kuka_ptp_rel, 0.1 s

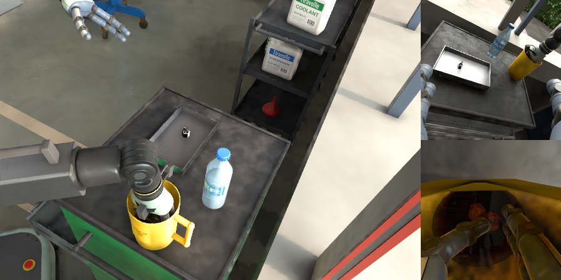R joints 8 97 222 1 -90 30, 712 -259 1017, 13 -1 -99, 78 -62 10, 13, tips 0 -10 142, 12 21 157, -12 21 157. L joints 24 105 132 67 -87 44, 663 201 1226, 51 -77 -37, -64 -63 43, 126, tips 0 75 145, 12 -74 147, -12 -74 147. Torso joints 668. Camera 654 -607 1720, 27 60 -75, 95 -29 10

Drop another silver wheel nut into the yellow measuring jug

R: GRIP(18.3)
